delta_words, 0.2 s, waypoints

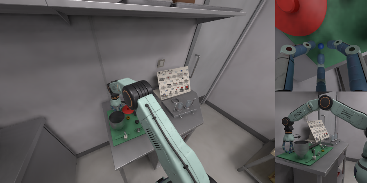R -179 627 554, 0 100 0, -65 0 -76, 30, tips 0 -23 147, 20 12 147, -20 11 147. Base. Camera 665, 0 60 80, 100 0 0

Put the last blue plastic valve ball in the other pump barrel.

R down 9 tipaway 0 close 1i500501500m499500499 B500500500
